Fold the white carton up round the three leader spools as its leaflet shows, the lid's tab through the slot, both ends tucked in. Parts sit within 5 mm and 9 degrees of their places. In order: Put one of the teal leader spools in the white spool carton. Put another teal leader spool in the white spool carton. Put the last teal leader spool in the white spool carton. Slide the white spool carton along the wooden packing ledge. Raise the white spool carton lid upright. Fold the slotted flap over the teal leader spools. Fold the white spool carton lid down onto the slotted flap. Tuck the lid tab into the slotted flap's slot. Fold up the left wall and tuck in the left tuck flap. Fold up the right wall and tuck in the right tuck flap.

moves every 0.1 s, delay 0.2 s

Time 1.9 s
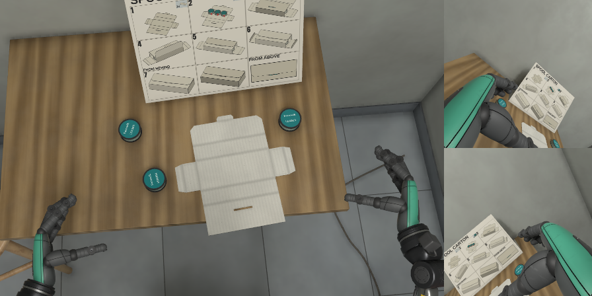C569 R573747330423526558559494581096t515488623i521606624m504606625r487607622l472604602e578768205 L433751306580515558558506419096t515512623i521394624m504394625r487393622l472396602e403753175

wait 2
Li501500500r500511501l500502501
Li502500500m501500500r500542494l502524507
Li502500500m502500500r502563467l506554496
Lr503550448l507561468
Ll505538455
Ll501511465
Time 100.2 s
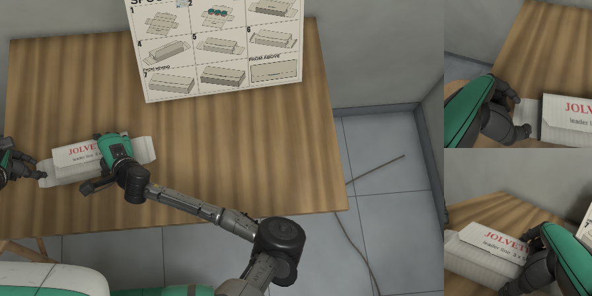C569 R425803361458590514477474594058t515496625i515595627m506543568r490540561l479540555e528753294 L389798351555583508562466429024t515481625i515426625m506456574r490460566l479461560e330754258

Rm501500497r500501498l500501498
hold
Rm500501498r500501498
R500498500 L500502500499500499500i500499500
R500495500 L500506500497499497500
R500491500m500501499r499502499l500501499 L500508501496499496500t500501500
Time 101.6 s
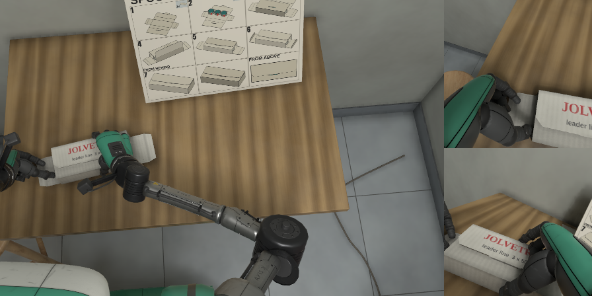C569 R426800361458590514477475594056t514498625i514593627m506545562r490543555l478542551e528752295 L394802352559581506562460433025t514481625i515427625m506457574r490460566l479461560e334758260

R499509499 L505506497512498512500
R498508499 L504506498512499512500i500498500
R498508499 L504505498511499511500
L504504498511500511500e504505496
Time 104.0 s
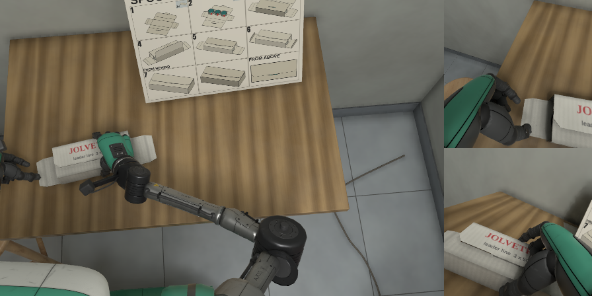C569 R426803361457589514477474594057t515498625i515595626m506545562r490543555l478542551e528753295 L385798349555583511565466431024t515480625i515426626m506457574r490460566l479461560e327751255

R500494499 L499508500496500496500
R500491500 L500509500496500495500i500499500
R500490500t502515502 L500508500496500496500
R500493500
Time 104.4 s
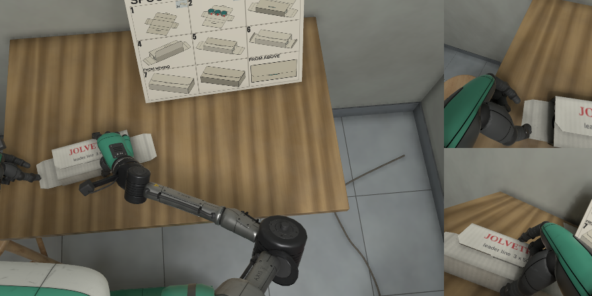C569 R425801361457589514477474594057t512498625i516594627m506545562r490543555l478542551e528752295 L385801349558581507563461433025t515481625i515425626m506457574r490460566l479461560e327752256

L500501500499500499500
hold
Rt503516501i499486501
R500500499
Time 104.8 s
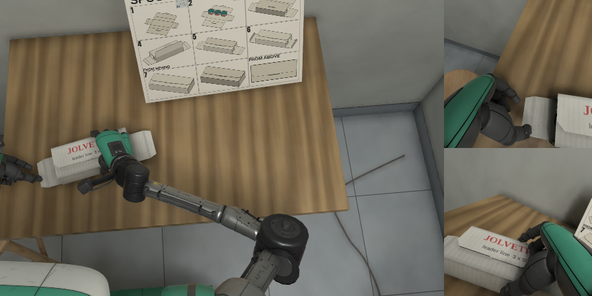C569 R425799361458589515477474594057t513498625i516594627m506545562r490543555l478542551e529751295 L385802349560580505562457434026t515481625i515425626m506457574r490460566l479461560e327752256

R500504499
R500509500
R500510500
R501508500t501512501i501490501
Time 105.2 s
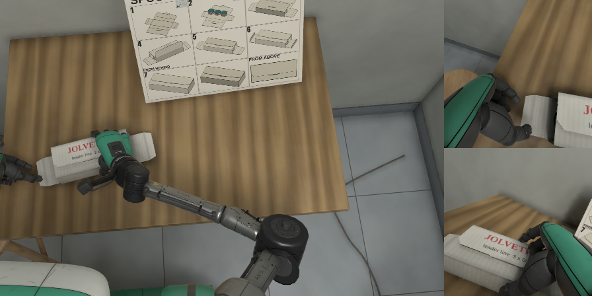C569 R425800361457589515477474594056t515498625i515594627m506545562r490543555l478542551e528752295 L385802349560580505562457434026t515481625i515425626m506457574r490460566l479461560e327752256

R500504500t500504501i500497501
Rt499499500i500500501
Rt499498500i499500500
R500502499t499498500i500499500
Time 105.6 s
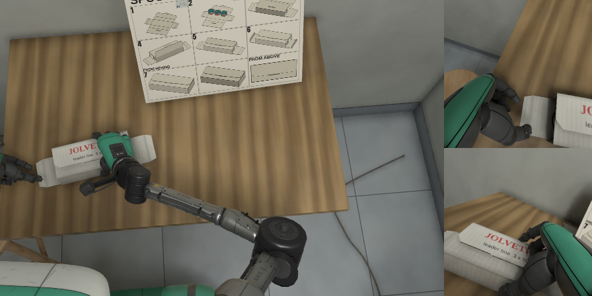C569 R425802361457589514477474594058t516497625i515596626m506545562r490543555l478542551e528753294 L385802349560580505562457434026t515481625i515425626m506457574r490460566l479461560e328752256

Rt499498500i500501500
Rt500497499i500504499
Ri500504499
Ri500503499
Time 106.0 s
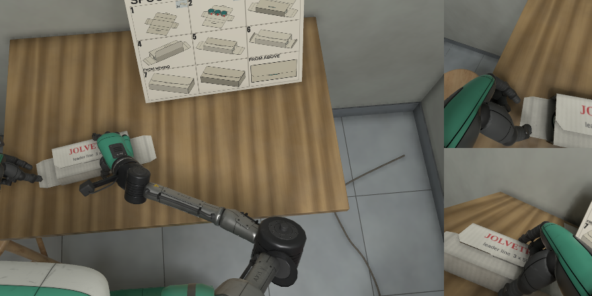C569 R425803361457589515477474594062t515494625i515597626m506545562r490543555l478542551e528753294 L385802349560580505562457434026t515481625i515425626m506457574r490460566l479461560e327752256

hold
Ri500501500
hold
hold
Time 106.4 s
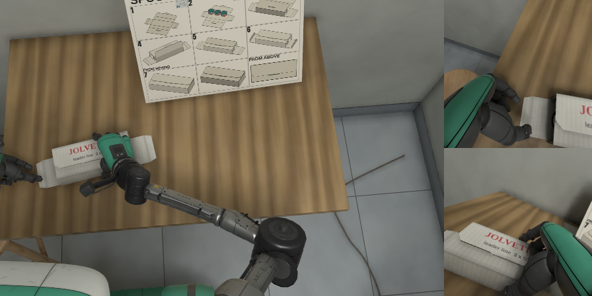C569 R425803361457589515477474594065t515492624i515599626m506545562r490543555l478542551e528753294 L385802349560580505562457434026t515481625i515425626m506457574r490460566l479461560e327752256

Rt500499500i500502499m500499504r500499502l500499501
Ri500503499m500499506r500498506l501498505
Rt500498500i500503499m500500506r500498504l501499504
Rm500500506r501497504l501498504
Ri500502500m500500505r501498504l501499504
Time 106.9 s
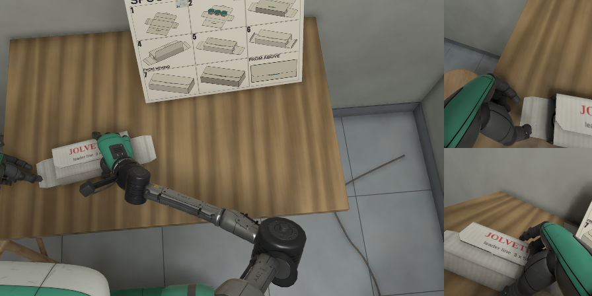C569 R425803361457589515477474594067t515491624i515601625m506544566r490542558l478541552e528753294 L385802349560580505562457434026t515481625i515425626m506457574r490460566l479461560e327752256

Rm500499505l500499504
Rr500500502
Rr499500502
hold
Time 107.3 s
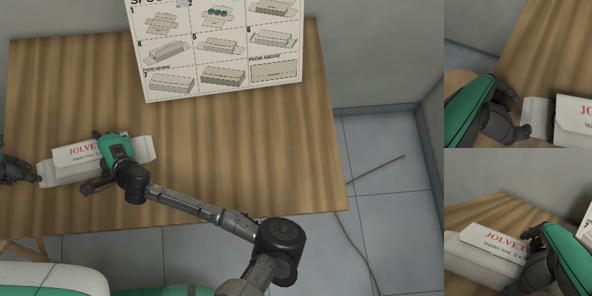C569 R425803361457589515477474594069t515490624i515603625m506544573r491539564l479539558e528753294 L385802349560580505562457434026t515481625i515425626m506457574r490460566l479461560e327752256

Rr500501501
Rr500501501
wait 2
R495500499500499500500
R490501497500498500500
R487501496500497500500
R488501496
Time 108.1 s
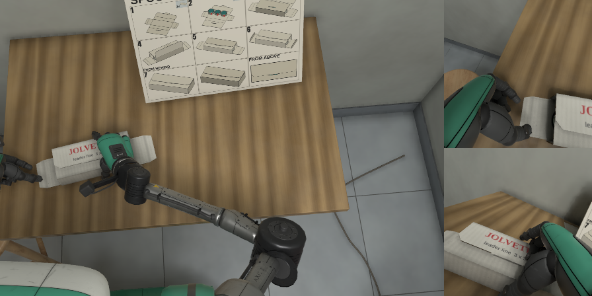C569 R424803360457589514476474593068t515490624i515602625m506543574r490540566l478539559e526754295 L385802349560580505562457434026t515481625i515425626m506457574r490460566l479461560e327752256

R493500498500499500500
R498500499
hold
Rt500505501i500497501
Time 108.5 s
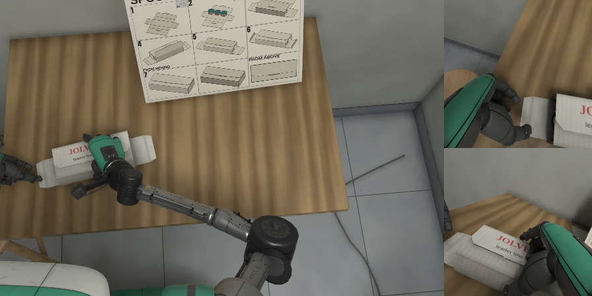C569 R420804359457589513474474593068t515490624i515602625m506543574r490540566l478539559e524755295 L385802349560580505562457434026t515481625i515425626m506457574r490460566l479461560e327752256

Rt500511501i500492501
Rt500513500i500489500
Rt500505500i500494500
Rt500505502i500497502m500500499r500500499
Rt500511502i500490503m500500497r500500497l501501498
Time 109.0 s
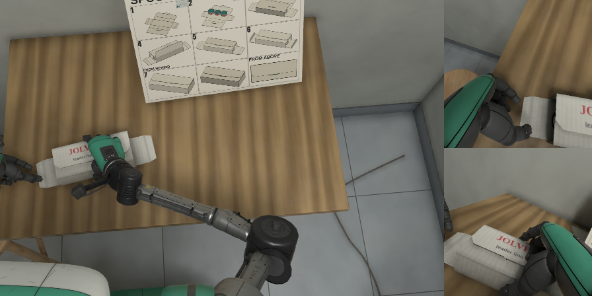C569 R420804359457589513474474593058t515497624i515596625m506543574r490540566l478539559e524755295 L385802349560580505562457434026t515481625i515425626m506457574r490460566l479461560e327752256

Rt500517502i501484503
Rt500516502m500500497r500500497l501501497
Rt500518502m500500497r500500497
Ri500488502m500500497l500500498
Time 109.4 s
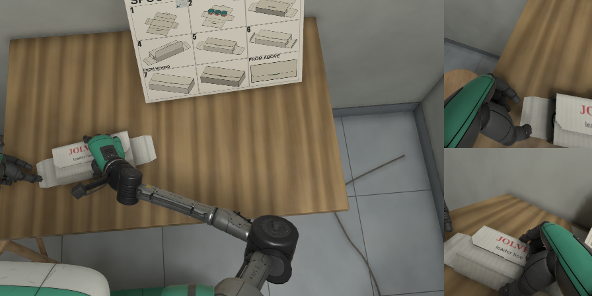C569 R420803359457589513474474593058t515496625i515595627m506543571r490540563l479540557e524754295 L385802349560580505562457434026t515481625i515425626m506457574r490460566l479461560e328752256

Rt500520502m500500497r500500497l500500498
Rm500500497l500500498
hold
Rt500518502m500500497r500501497l500501498
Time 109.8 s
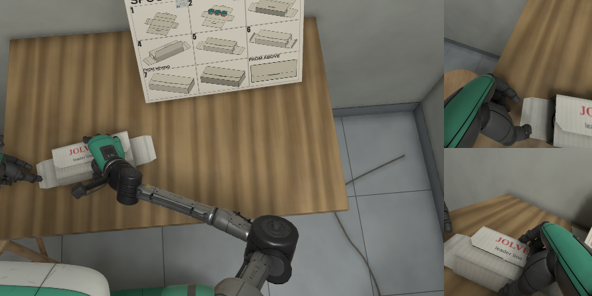C569 R420803359457589513474474593058t515496625i515595627m506543568r490540560l479540554e524754295 L385802349560580505562457434026t515481625i515425626m506457574r490460566l479461560e328752256

hold
hold
R500497500m500501498r500501499l500501499 L500500499
R500493500 L500500497
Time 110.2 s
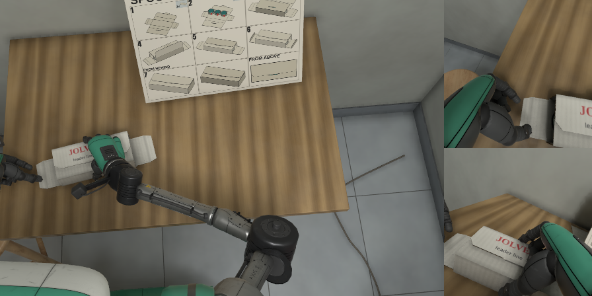C569 R420803359457589513474474593058t515496625i515595627m506544564r490541557l478541552e524754295 L385802349560580505562457434026t515481625i515425626m506457574r490460566l479461560e328752256

R500490500 L500500496500499500500
R500489500r499501499e503493505 L500500497
R500492500e502494505 L500500498
Re501498502
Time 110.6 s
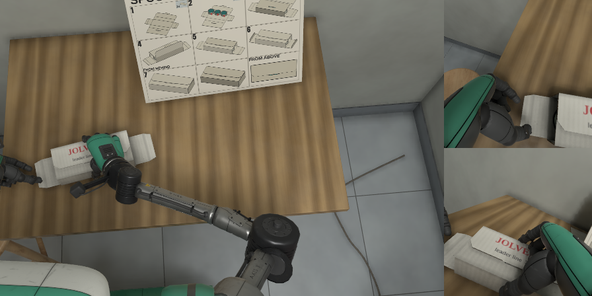C569 R420800359457589513474474593056t515498625i515594627m506545563r490542556l478542551e525754296 L385802348560580505562457435026t515481625i515425626m506457574r490460566l479461560e327752255

Le498497501
hold
hold
L506501501501499501500
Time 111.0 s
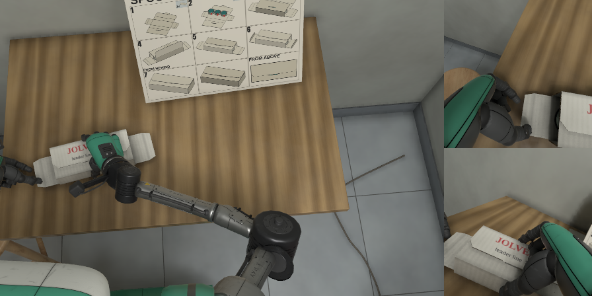C569 R420799359457589513474474593056t515498625i515594627m506545563r489542556l478542551e525752297 L385802348560580505562457435026t515481625i515425626m506457574r490460566l479461560e326751255

L511501503
L513501503501499501500
R501500500t502516501i500488501r500501500 L511501503502499502500i500501500
R500503500 L509503500506498507500
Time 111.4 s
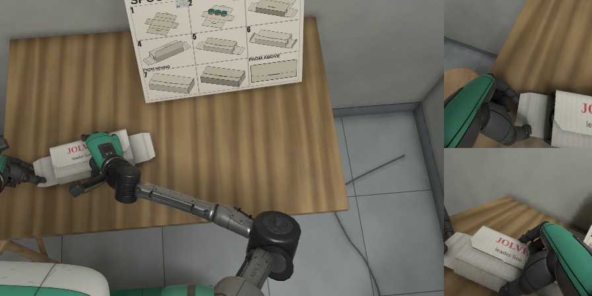C569 R420799359457589513474474593056t515498625i515594627m506545563r489542556l478542551e525752297 L388803349559580507564459435026t515481625i515425626m506457574r490460566l479461560e329753257

R500507500 L506504498510498511500t500499500
R500509499 L504504497512498513500i500502500
R500510499t501520502i500491501 L504503498512499513500
R500508499 L503503498511499512500
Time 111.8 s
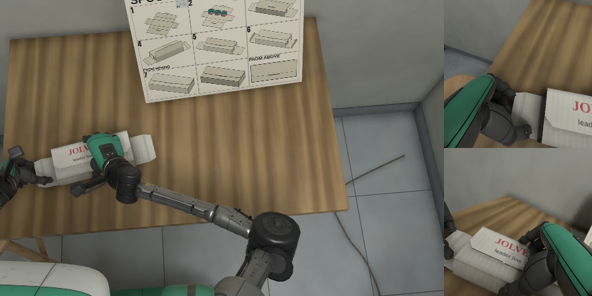C569 R420801359457589513474474593057t515496625i515592627m506545563r490543556l478542551e525753296 L391805349548586519570476433025t515481625i515425626m506457574r490460566l479461560e331757256

R500507499t500518502 L503503498511500511500
R500507500 L503504498510500511500i500502499
R500508500 L503505499509500511500t498499499i500503499
L502505500506500507500i501503499
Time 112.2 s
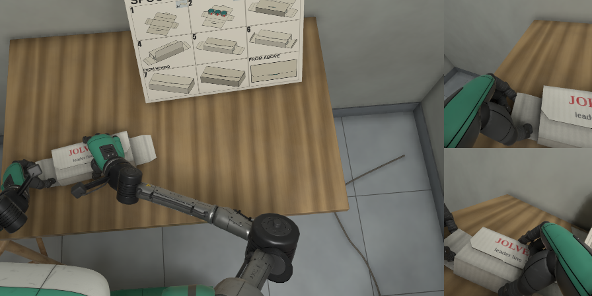C569 R420802359457589513473474593057t516496625i515593627m506545563r490543556l478542551e525753296 L391805349533588534573499432025t517481625i515425626m506457574r490460566l479461560e334760253

Li501503500
Lt498497500i501504500l500500499
L500503501500500501500t499492499i501508499m500500498r500500498l500500498
Lt500486498i502514498m500500497r500500497l501500497
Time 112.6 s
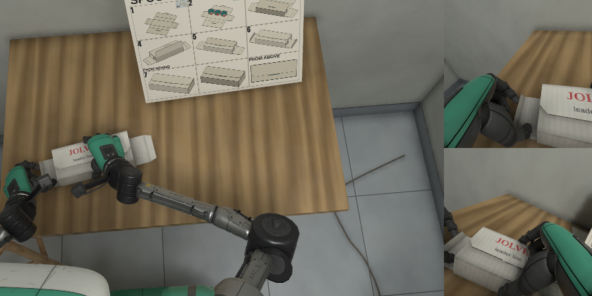C569 R420802359457589512473474593058t516496625i515594627m506545563r490543556l478542551e525753296 L391805349528588539573506432025t517481624i515426625m506457574r490460566l479461560e335761252

Lm500500497r500500497
Lt499492499i501508499m500500497r500500497l501499497
Rt498518502 Lt498499500m500500497r500500497
Lt499502501i500502500m500500497r500500497l500500498
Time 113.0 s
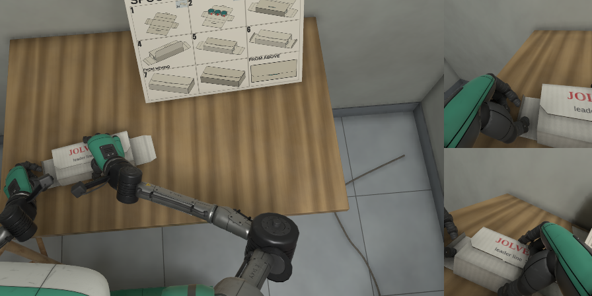C569 R420803360457589512473475593058t517496625i515594627m506545563r490543556l478542551e525753297 L391806349528588539573507432007t517468622i516435624m506457571r490460563l479461557e335761253

L502501500500502501500i500501500
L503501500501505502500t499506501i500498500m500500502r500500501l500500501e495495501
L503501501502508502500t498509502i499496501m500501504r500500504l500500502
L503501501502510502500t498510502i499495501
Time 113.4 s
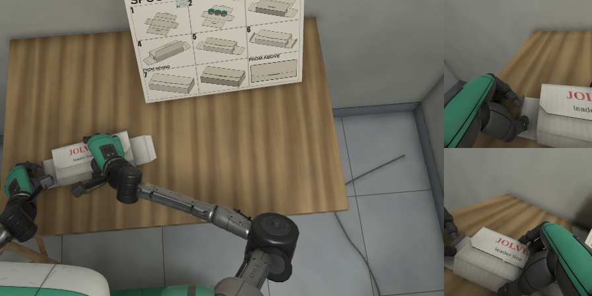C569 R420803359457589512473475593058t516496625i515594627m506545563r490543556l478542551e525753297 L392806349527588539571509430008t517468623i515433625m507457568r490460560l479461555e334760253

Rt497518502i501490502 L503500502499509499500t498511502m500500502r500499503l500500502
L502499503493505494500t498511502i501497500m500500502r500500502l500500502
L501498504489502490500t497511501r500500502
L501497504487501489500t498506500m500499502l500500502
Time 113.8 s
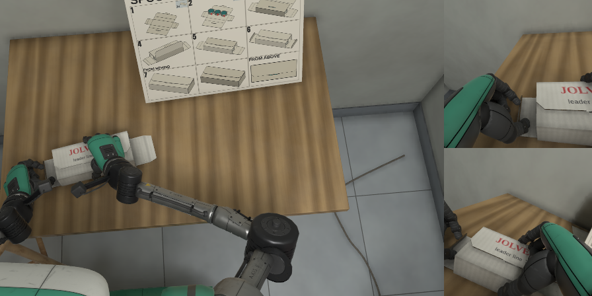C569 R420803359457589512473475593058t516497625i515595627m506545563r490543556l478542551e524753296 L393805349533588534563506422019t516477624i514428626m507457572r490459565l479460558e331757253

Rt496518501 L500496504487501490500t500499500i501500500
L499497504488502491500t501497500i501502500
L499498503489504491500
L500499503490504491500
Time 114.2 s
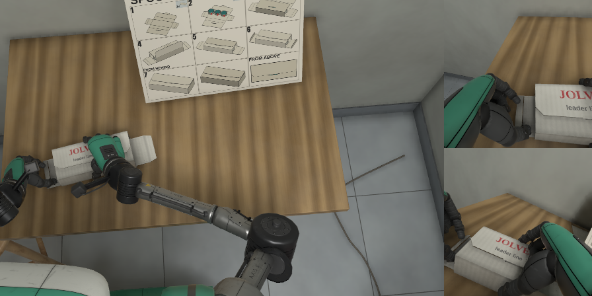C569 R420803359457589512474475593057t516497625i515595627m506545563r490543556l478542551e524753296 L393804350544588519561486422025t514481625i515426626m507457574r490460566l478461559e330755256

L499496503491503493500
L499490502494502495500i500502500
L496488500497498497500t500501500i500500499
L493492498499491499500e495495498
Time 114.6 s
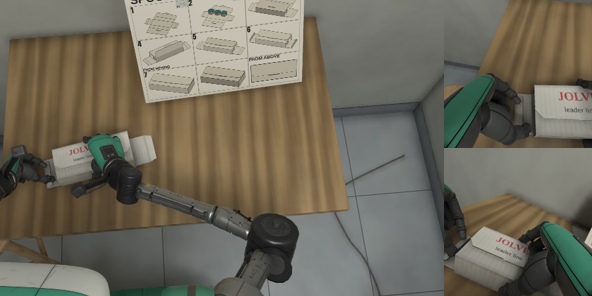C569 R420803359457589512474475593057t516497625i515595627m506545563r490543556l478542551e524753296 L393802350555583504554468423022t515479625i516428626m507456574r490460566l478461560e328752260

R500503500 L491498497498488498500t500502500i500498500
R500501500 L493502500495490495500
R500498500 L495506502493494493500
R500496500 L496506502492496493500
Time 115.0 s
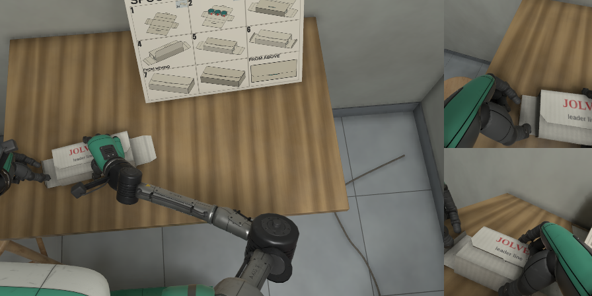C569 R420803359457589512474475593057t516497625i515595627m506545563r490543556l478542551e525753296 L391800349558581508563462432025t515481625i515426625m507456574r490460566l478461560e327751259

R501494500 L498506502492497493500t500501500i499499500
R501491500 L501504503493501493500
R500492500t502517502 L504502503495505494500
R500496500 L506501503496508496500
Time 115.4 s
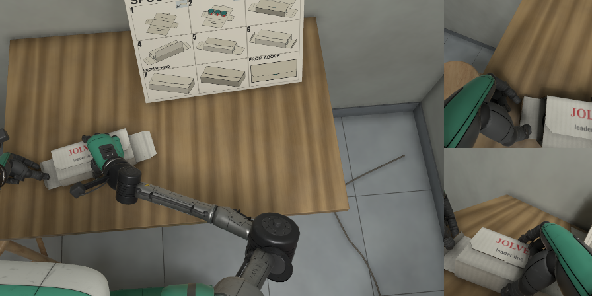C569 R420800359457589513474474593057t512498625i516595627m506545563r490543556l478542551e525753296 L390802350566575500560448439026t515481625i515425625m507456574r490460566l478461560e329752261

L506500504497510498500t500499500i500501500
L505500504497510498500
R500502500t503517502 L503499503497511497500i501500500
R500506499 L501498502495511497500
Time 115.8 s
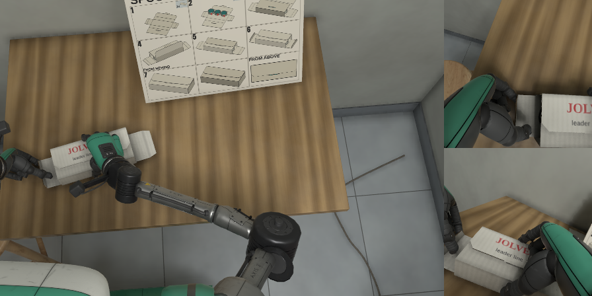C569 R420799359457589513474474593057t513498625i516595627m506545563r490543556l478542551e525753297 L393802351568572488549442435025t515481625i515426625m507456574r490460566l478461560e331752265

R499510499 L499496502495512497500
R500511500 L499495501496514497500
R501510500 L500495501498513498500i499502500
L500496502501511501500
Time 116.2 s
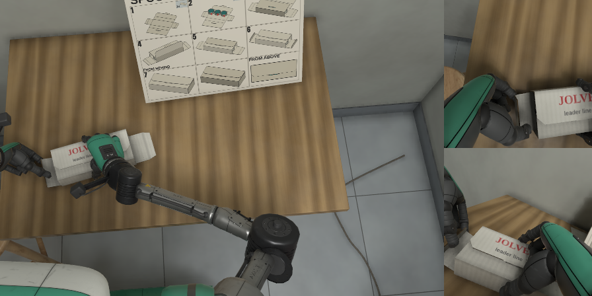C569 R420802359457589513474474593057t515498625i516595627m506545563r490543556l478542551e525754296 L393801351567568470534436431026t515481625i515424625m507456574r490460566l478461560e332751270

L501498501503507502500i500503500
L501499501i500503500
L500500500501501500500i501503500
Li501503500
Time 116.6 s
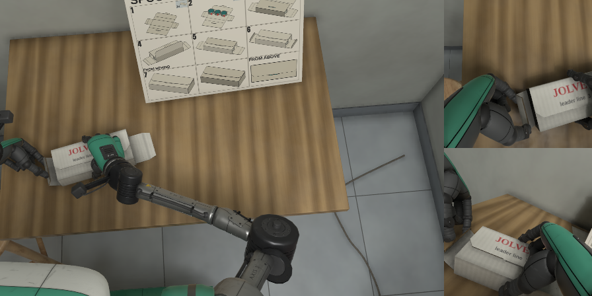C569 R420803359457589512473474593057t516498626i516596627m506545563r490543556l478542551e525754296 L393800351563569465527438426025t515481625i514425625m507456574r490460566l478461560e333751272

hold
hold
hold
L500501500504498502500t500497500i500504500
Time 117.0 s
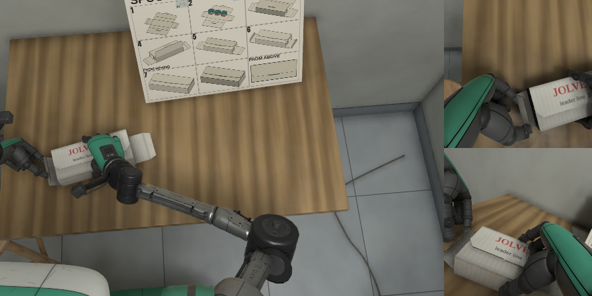C569 R420803359457589512473474593057t516498626i516596627m506545563r490543556l478542551e525754296 L393800351563569465526438426025t515481625i515426626m507456574r490460566l478461560e333751272

L501502499509496504500t500495499i500505499
L502502498512493506500t501489498i501510498m500500497r500500498l500500498
L502502498513492506500t501488498i501512498r500500497l501500497
L503502498512494506500t501489498i501511498m500500497
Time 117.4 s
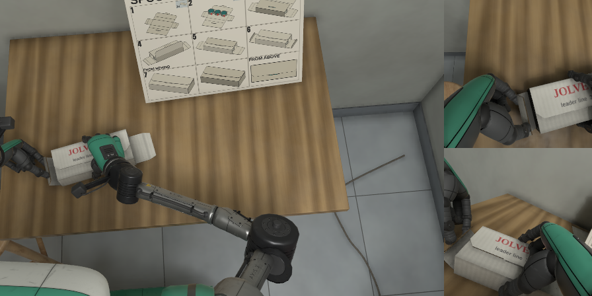C569 R420803359457589512473474593057t516498626i516596627m506545563r490543556l478542551e525754296 L393801351562574473532446422020t515477624i515429625m507456574r490460566l478461560e332751269

Rt501516501i499487501 L504501499511497505500t500494499i501506499m500500497r500500497l501499498
L505500500508502504500m500500497r500500497l500500498
L506500502505506502500t500497499i501503499m500500497l500500498
L506500503501509498500t499498500i500502500m500500497r500500497l500500498
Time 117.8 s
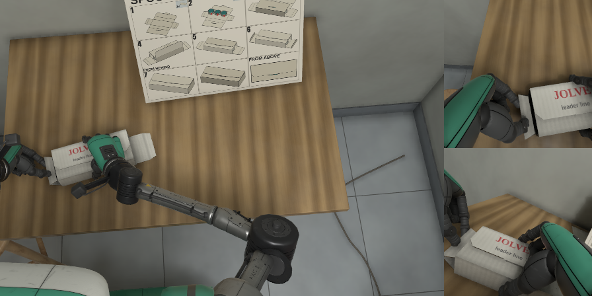C569 R420803359457589512473474593057t516498625i516596626m506545563r490543556l478542551e525754296 L393801351557582491541462417010t516470623i515435625m507456570r491460562l479460556e329751263

L505500503499511495500t498499500
L504499503498513495500t497500500i500501500m499500500r499500500l501500500
L503499503497514495500t496504500i500498500m499500505r500500502l500500503
Rt499518502 L502499502497514495500t495505501i500496501r500500506
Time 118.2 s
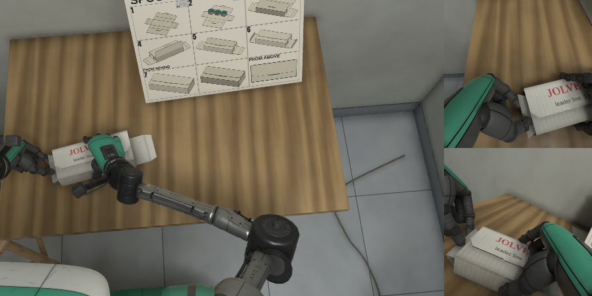C569 R420803359457589512473474593057t517497625i515595627m506545563r490543556l478542551e525754296 L396800352558580483526462411010t520471624i515435625m507456567r490460559l479460554e329751265

L502498502497512496500i500495501m500500503r500500505l500501502
L502498502497511497500t499504501i500495501m500500502l500500502
L503498503497510497500t500502500i501496500m500500502r500500502l500500502
R499505499 Li501496500m500500502l500500502
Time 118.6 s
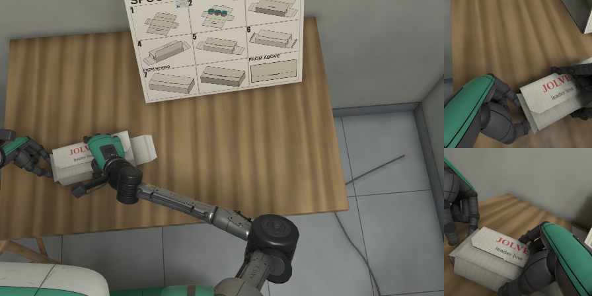C569 R420803359457589512473474593058t516497625i515595627m506545563r490543556l478542551e525754296 L395800352558576470510457410017t515476624i515432625m506457571r490460565l479461557e330750268

Lm500500502
L503499500500501499500
Rt498518502
hold
hold
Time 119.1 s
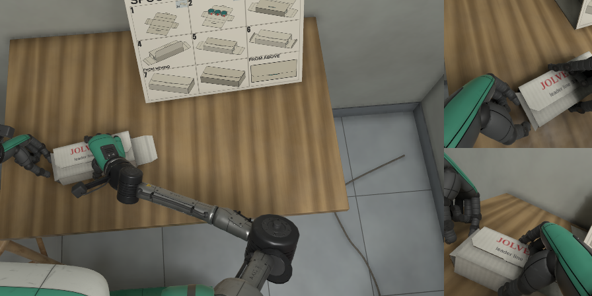C569 R420803360457589513474474593058t516497625i514595627m506545563r490543556l478542551e525754296 L395799352557574464503455411019t515477624i514429625m506457574r490460566l479461559e331750270

L504500502i502499501
hold
L505500501
Rt497518501i502489502 L506499501
hold
L507500502
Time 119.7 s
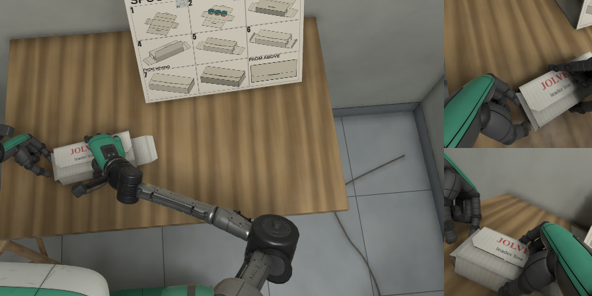C569 R420803360457590513474475593058t516497625i514595627m506545563r490543556l478542551e525754296 L396799352557574465503455411019t515477624i515429625m506457574r490460566l479461559e332750270

hold
hold
hold
Rt499529501i503478502m500500501
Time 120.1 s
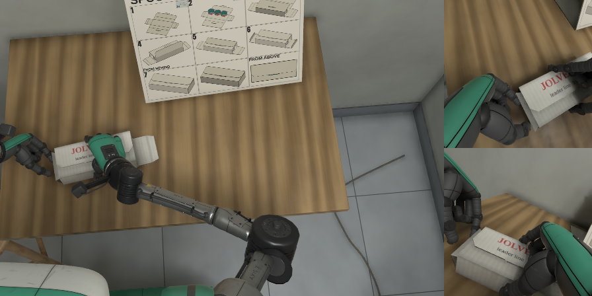C569 R421802360457589513474474593057t514497625i514593627m506545564r490543556l478542551e525754296 L396799353557574465503455411019t515477624i515429625m506457574r490460566l479461559e332750271

Rt500540499i504467501 L505500500
Rt500541498i504466500
Ri503467500m500501499 Li502499500
Ri503468500
Ri503468500
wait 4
Rt499532500i503477501l500500499 Li502500501
Rt498524501i502485501 L503500500
Rt498519502i502491502
Rt498515501i502494501 L502500500
Rt498512502i502496501 Li502500500
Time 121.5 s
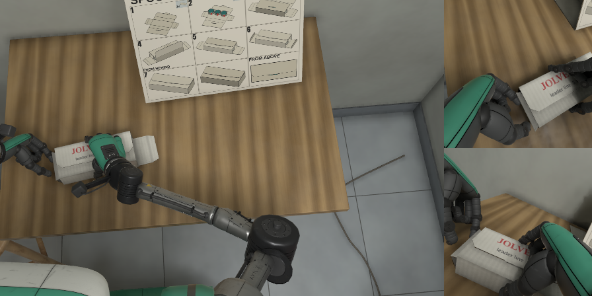C569 R421803360457589513474474593058t514497625i514594627m506545563r490543556l478542550e525754296 L396799353557574465503455411019t515477624i515429626m506457574r490460566l479461559e332750270

Rt499510501i502497501
Rt499508501i502498500
hold
Rt500506501i501498500m500499501l501500501 Li501501500
hold
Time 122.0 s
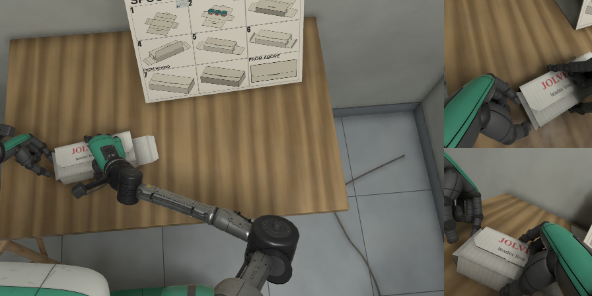C569 R420803359457589513474474593059t514497625i515597626m506545563r490543556l478542550e525754296 L396799353557574465503455411019t515477624i516429626m506457574r490460566l479461559e332750270

Ri500499500r500499501l501499501
Rt500506501m500500501l501499501 Li500501500
Rt501511502i500495501m500500502r500499502l501499502
Rt501526501i501479502m500500503
Rt502544498i502461500m500500501l500500501
Rt503552495i503454497m500500499r500500499l500501499
Rm500500498r500501498 Li501501500
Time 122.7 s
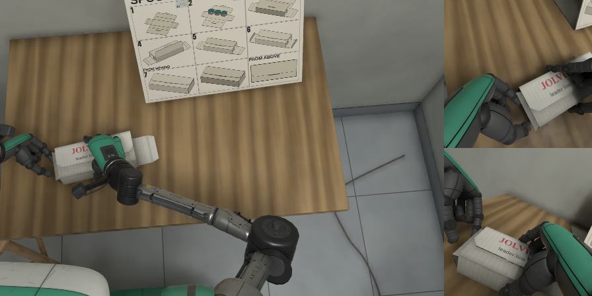C569 R420803359457589513474474593058t514497625i515595627m506544566r490542558l479541553e525754295 L396799353557574465502455411019t515477624i515429626m506457574r490460566l479461559e332750270

Rm500500498
Rl500500499
Rr500500499
hold
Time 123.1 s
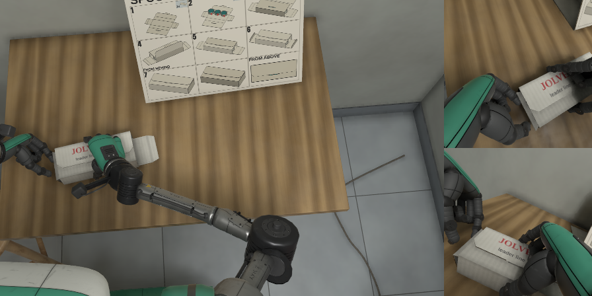C569 R420803359457589513474474593056t514497625i515593627m506545564r490543557l478542552e525754296 L396799353557574465502455411019t515477624i515429626m506457574r490460566l479461559e332750270

Li500502500
hold
hold
hold
hold
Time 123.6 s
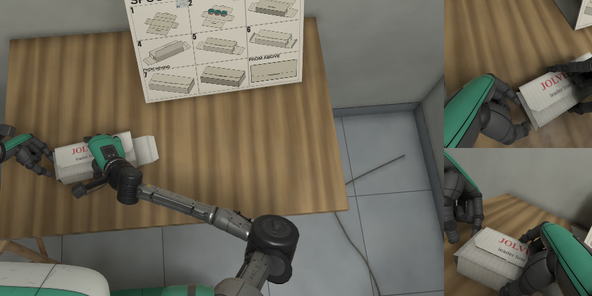C569 R420803359457589513474474593056t514498625i515593627m506545563r490543556l478541551e525754296 L396799353557574465502455411019t515477624i515430626m506457574r490460566l479461559e332751270

hold
hold
hold
Rt504552494m500501499 Li501501499
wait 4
Li500501500
hold
Li500501501
hold
hold
hold
L501500500
